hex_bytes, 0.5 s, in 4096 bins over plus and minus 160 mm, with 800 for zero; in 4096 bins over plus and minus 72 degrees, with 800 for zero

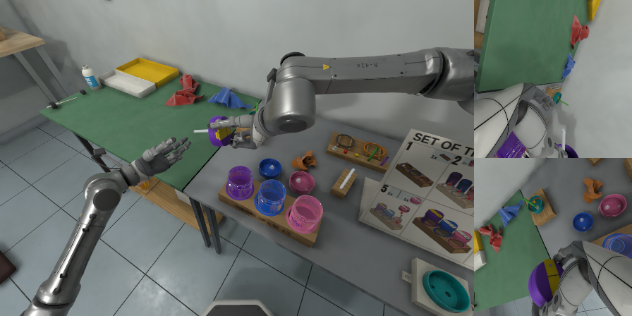R -40 367 418, -91 31 27, 39 86 33, 77, tips 11 4 134, 26 97 136, 7 97 135, -11 46 60. L -176 423 440, 80 -47 37, -14 -75 -64, 85, tips 10 0 133, 25 -102 136, 7 -101 136, -11 -44 71. Base. Camera 607, 0 75 66, 100 0 0

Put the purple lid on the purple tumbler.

79180476471C68E6AF6788008008008008008008008008008008008007278218717A969D91E2CA800800800800800800800800800800800800800800800
